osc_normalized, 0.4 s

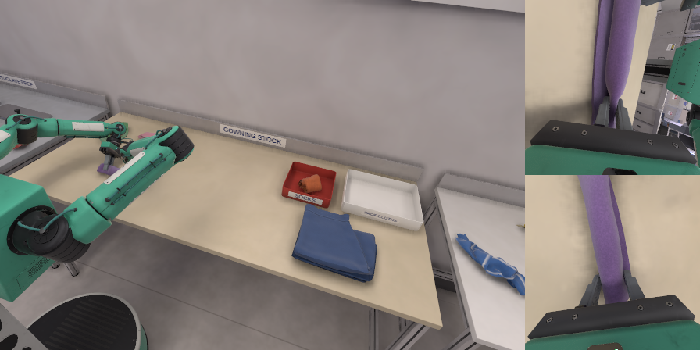R 593 -61 22, 22 20 -96, 98 -4 21, 43. L 602 126 26, -78 -18 -59, -61 2 79, 12. Base. Camera -236 -860 901, 76 18 -62, 29 -96 7

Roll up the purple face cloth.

[0.001, -0.003, -0.009, 0.000, 0.000, 0.000, 0.39, 0.000, 0.000, 0.000, 0.000, 0.000, 0.000, 0.87, 0.000, 0.000, 0.000]
